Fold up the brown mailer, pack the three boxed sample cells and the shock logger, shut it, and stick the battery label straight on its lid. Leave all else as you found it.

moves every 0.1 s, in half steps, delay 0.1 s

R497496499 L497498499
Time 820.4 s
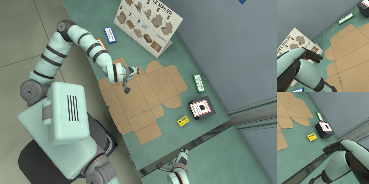C570 R570700239500600500571500571081t513490603i518589604m503590605e527684159 L514688334500600500429500429081t513510603i518411604m503410605e443650369

R496492500 L496494500
R496484500e500486500 L495484498e492474493
R495474498e498472496 L495472498e484452485
R494462496501500497500e497460495 L495460498501500497500e483446484
R495454498e498450496 L494456496e485444483
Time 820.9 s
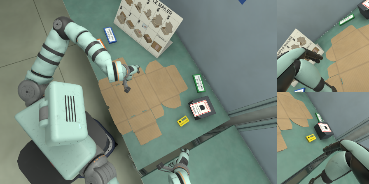C570 R570696239500600500571500571081t513490603i518589604m503590605e527681159 L514684334500600500429500429081t513510603i518411604m503410605e441644367

R496450500e502446499 L496450500e484442481
R498448501e503448501 L496448502500500500500e487446482
R498456501e502454499 L498458501e491456486
R498458501e499454498 L498460501e492456488
R498456501e499450498 L497456499e491454486
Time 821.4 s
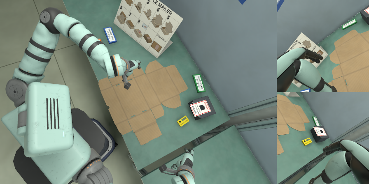C570 R570684238500600500571499571081t513490603i518589604m503590605e527668158 L514671333500600501429501429081t513510603i518411604m503410605e436628362

R496458500e499454498 L496460500e492458488
R496462500e499458498 L496464502e495462489
R496462500e499458498 L496462502e496462491
R498458501e499454498 L498458501e495458489
R498458501e499452498 L498458501e495458489
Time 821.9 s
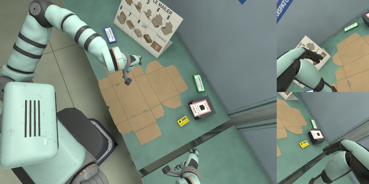C570 R570672238501600500571499571081t513490603i518589604m503590605e526653158 L514659333500600501429501429081t513510603i518411604m503410605e434614358

R496460500e499454498 L496462500e496462491
R496458500e499454498 L496460500e496460491
R498456501e499452498 L498458501e498458490
R498456501e499450498 L498458501e498458490
R498458501e499452498 L496458502e496458491
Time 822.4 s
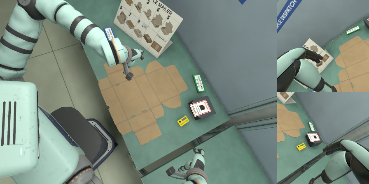C570 R570662239501600500571499571081t513490603i518589604m503590605e526642157 L514650333501600501429501429081t513510603i518411604m503410605e432604356

R496460500e500456500 L496460502e497460493
R496458500500500500500e500456500 L498460501e498458492
R496456502e500452500 L498458501e498456492
R498454501e500452500 L496456502e498456492
R498456501e500456500 L496458502e498456492
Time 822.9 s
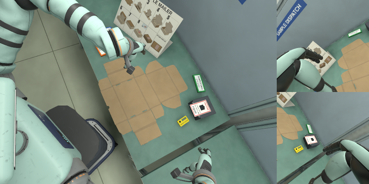C570 R570651239500600500571500571081t513490603i518589604m503590605e526629157 L514639334500600501429501429081t513510603i518411604m503410605e431592353

R496462502e500460500 L497464499498500501500e501460493
R496470502500500500500e499464498 L498472501e503464496
R497482499e500478500 L496482502e501476497
Re500494500 Le501490497
hold
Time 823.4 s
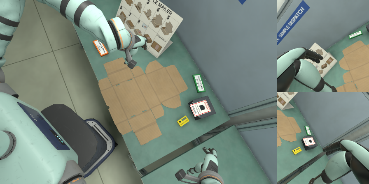C570 R570644239500600500571500571081t513490603i518589604m503590605e526619157 L514632334500600500429500429081t513510603i518411604m503410605e431582352

hold
hold
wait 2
Li499500500m500506500
Li498500500m500528495
Li496500500m501547477
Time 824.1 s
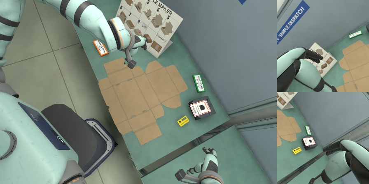C570 R570644239500600500571500571081t513490603i518589604m503590605e526620157 L514632334500600500429500429081t513510603i517411604m503415605e431582352

Li496500500m502542464
Lm503523467
hold
hold
Lm500501495
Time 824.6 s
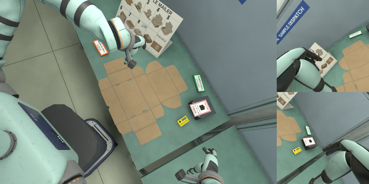C570 R570644239500600500571500571081t513490603i518589604m503590605e526619157 L514632334500600500429500429061t513511603i513412604m505463567e431582352

hold
L497502499500502500500
L497514495499508503500
L498530490498514505500e511530515
L497544488497522508500e514550524
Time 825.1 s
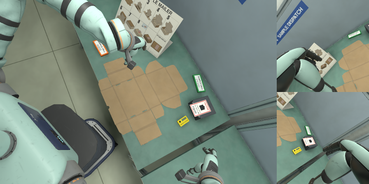C570 R570644239500600500571500571081t513490603i518589604m503590605e526619157 L514635333498600500426498432060t513511603i513412604m505464562e432585354

L494558483495530509500e515568531
R496496502 L493570477494536510500e514584533
L491576476493540508500e512600534
L487580473491542504500e504620536
L483578473488542499500e491632533
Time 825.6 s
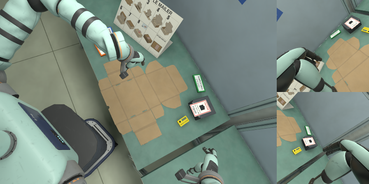C570 R570644239500600500571500571081t513490603i518589604m503590605e526619157 L513651328490599497411490456060t513511603i513412604m505464562e434603361

L480576476487542495500e482640524
L478572482487538491500e471648514
L476566491489532485500e457650503
L472564502491526482500e445648491
L467560515495518480500e432642479
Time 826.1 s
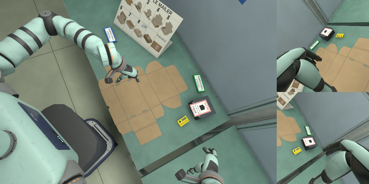C570 R570644239500600500571500571081t513490603i518589604m503590605e526619157 L509672322494599490401493492060t513511603i513412604m505464562e428642366

L463558529497512479500e425634467
L458556538500506482500e420620458
L453556545506498484500e419604450
L448554549507494488500e419586445
L445552548510492493500e425572445
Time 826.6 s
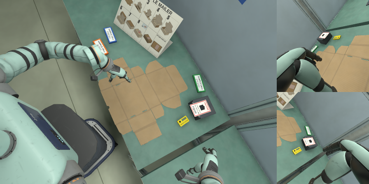C570 R570644239500600500571500571081t513490603i518589604m503590605e526619157 L500688330510599489401511502060t513511603i513412604m505464562e407676356

L444548544512490497500e433556448
L447540538511492499500e443542454
L457530531509492500500e456528463
L468522522507494501500e470518474
L481512511e484510485
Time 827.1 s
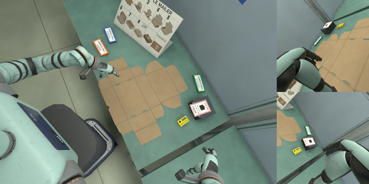C570 R570644239500600500571500571081t513490603i518589604m503590605e526619157 L485701343514599499401514495060t513511603i513412604m505464562e388691341

L491502504
hold
hold
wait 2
L496496500
L496494500
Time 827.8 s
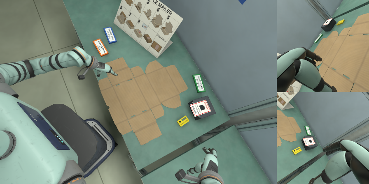C570 R570644239500600500571500571081t513490603i518589604m503590605e526619157 L484703344514599500401514495060t513511603i513412604m505464562e387692341

hold
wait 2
Rm500499500
Ri498500500m500487500
Ri497500500m500460488
Ri496500500m501454471
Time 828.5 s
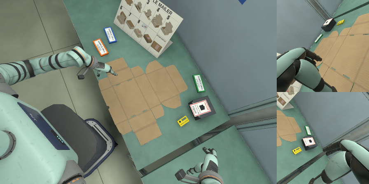C570 R570644239500600500571500571081t513490603i517589604m503586605e526619157 L483702344514599500401514495060t513511603i513412604m505464562e387691341

Ri497500500m502466461
Rm502485470
hold
Rm500499495
hold
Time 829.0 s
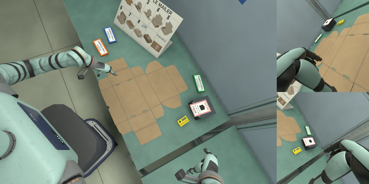C570 R570644239500600500571500571061t513489603i513589604m505537564e526619157 L483702344514599500401514495060t513511603i513412604m505464562e387691341

R497500499m500500499
R500516491498502501500e502520499
R503546479495504503500e496540491
R504580471493502503500e492568488 Le502502504
R496614473492500506500e489600492
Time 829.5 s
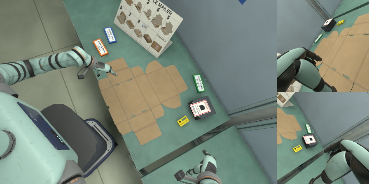C570 R571649237499600498572502570061t513489603i513589604m505537563e525623156 L483702344514599500401514495060t513511603i513412604m505464562e387691341

R479638492494496510500e485622501
R454656524494488510500e483642519
R426658564495476509500e484652545
R398640608499466507500e483650572
R374610641506458504500e481642595
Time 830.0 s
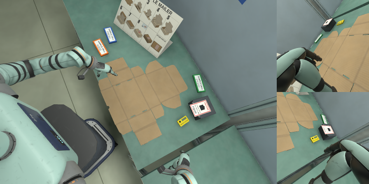C570 R559693242491599491561513578061t513489603i513589604m505537563e521667165 L483702343514599501401514495060t513511603i513412604m505464562e387691341

R356572659511452499500e475626611
R351534657514452493500e474604618
R357500643520454491500e474578614
R373482615520462491500e475556598
R401474580516472492500e480534574
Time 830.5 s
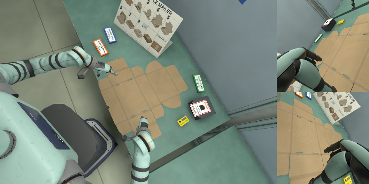C570 R521706283498600500523501597061t513489603i513589604m505537563e514692195 L483702344514599500401514495060t513511603i513412604m505464562e387691341

R437478545511482495500e486518544
R473488517506490499500e492508517
Re498502501
R501498497
hold
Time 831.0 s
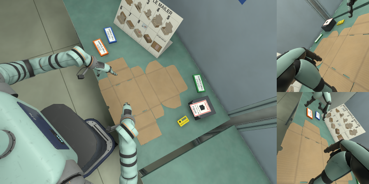C570 R509703292501600507511493599061t513489603i513589604m505537563e512695202 L483702344514599500401514495060t513511603i513412604m505464562e387691341

hold
hold
hold
R498494496
hold
hold
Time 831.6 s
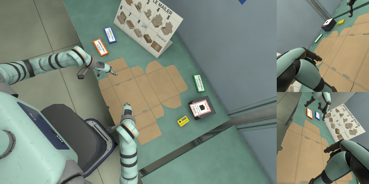C570 R509702292500600507511493599061t513489603i513589604m505537563e512695201 L483702344514599500401514495060t513511603i513412604m505464562e387691341

hold
B501503494
B503510480
L496498502 B507519463
B510526449
B511530441
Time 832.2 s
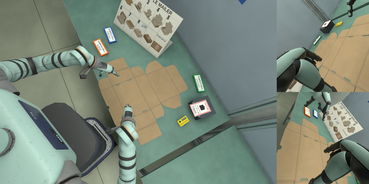C570 R510702289501600507518493598061t513489603i513589604m505537563e507695201 L487702343514599500401514501060t513511603i513412604m505464562e391691348

B512532437
B512531439
B510526447
R501498493 B507520459
B504513475
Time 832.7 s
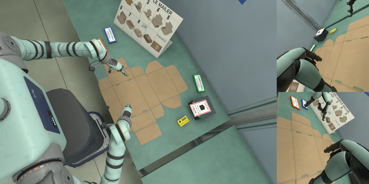C570 R510702289502600506540494591061t513489603i513589604m505537563e485695201 L500703347513599496404514524060t513511603i513412604m505464562e409691373

hold
hold
hold
hold
hold
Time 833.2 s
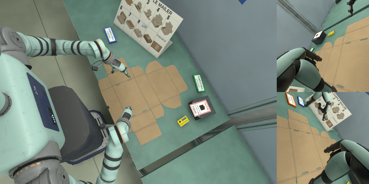C570 R509702288503600506543493590061t513489603i513589604m505537563e483695202 L502702345513599496405514527060t513511603i513412604m505464562e410691374

hold
hold
hold
hold
hold
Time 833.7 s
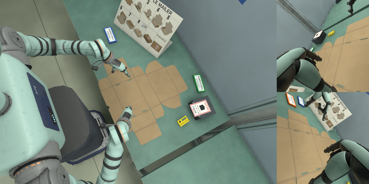C570 R510702288502600506543494590061t513489603i513589604m505537563e483695202 L502702346513599496405514527060t513511603i513412604m505464562e410691374

R485512505502508499500t500504501i500496501 L510510493504514500500t500496501i500502501
R468528513503516496500t500508501i499491500 L524522489510528498500t500492502i500508502
R462532513505516496500t500511496i500488494 L527526487512534497500t500499500i500502500
R462530513505516496500t500513490i500486487 L527526487510534498500t499500500i500499500
R461532512503518496500t500512487i500489488 L526524485510534498500t500502500
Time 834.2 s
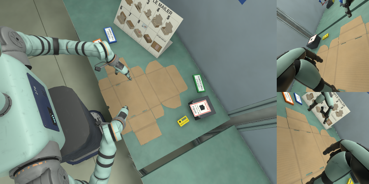C570 R504709290505600508552490585044t513500603i513576601m505537563e471700203 L507708344514599500412512547053t513506604i513417605m505464562e416689376

R461532512503518496500t500510490i500491493 L526524485510534498500
R464532513505518497500t501511495i501491498 L528526485510534498500
R464532513505518497500t500504499i500499499 L528526485513534498500
R462532513505516496500t500509498i501491497m500500498 L526524485513534498500e539492488
R462532513503516496500t500503499i500498500m500499500 L525526488510532498500
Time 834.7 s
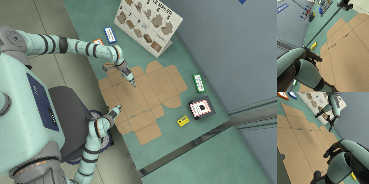C570 R495717294509599510564486575023t514515591i513563592m505537563e458702204 L515715341516599505430507571056t513507604i513414605m505464562e424686376

R466532512503518496500m500500501 L525534488510530498500
R473532513503518496500m500500501 L525544492510526498500
R483530515504516498500t500503499i501494498m500500499 L522560499505514497500
R492530515502514499500t501500500i500500499m500500499 L517570503502504499500
R498530514500512500500t500499500i500501500m499500500 L511560504
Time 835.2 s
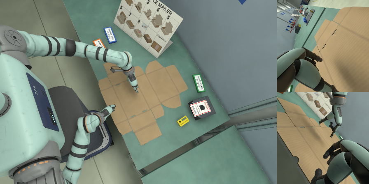C570 R487727298513598511575482563017t514519590i514559591m505536562e446703207 L522728339519598509450502587056t513507604i513414605m505464562e433686371

R499530516500514500500m500500501 L506546504
R499530516500514500500 L504534503
R499528516500512500500 L504524503
R498516510500508500500 L501516502
Lt500497501
